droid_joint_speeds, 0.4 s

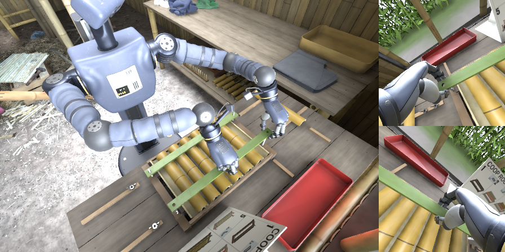R joints 93 -7 -90 65 58 -77 71, 614 146 903, 0 0 -100, 100 8 0, 24, tips 15 26 124, 24 65 125, 6 65 125, -10 43 56, -22 41 51. L joints 50 58 -30 96 59 -79 29, 597 373 902, 1 -12 -99, -100 -7 0, 25, tips 15 -26 124, 23 -66 125, 6 -66 125, -10 -42 56, -22 -42 51. Torso joints 575. Base. Camera 840 -104 1552, -55 29 -79, 54 84 -7

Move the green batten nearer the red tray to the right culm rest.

[0.00, 0.00, 0.00, 0.00, 0.00, 0.00, 0.00, 0.90, 0.000, 0.000, 0.000, 0.000, 0.000, 0.000, 0.000, 0.000, 0.000, 0.000, 0.000, 0.000, 0.000, 0.000, 0.000, 0.00, 0.00, 0.00, 0.00, 0.00, 0.00, 0.00, 0.62, -0.002, 0.036, 0.006, 0.001, -0.028, 0.003, 0.001, -0.029, 0.004, 0.000, 0.000, 0.000, 0.000, 0.000, 0.000, 0.000, 0.000, 0.000, 0.000]
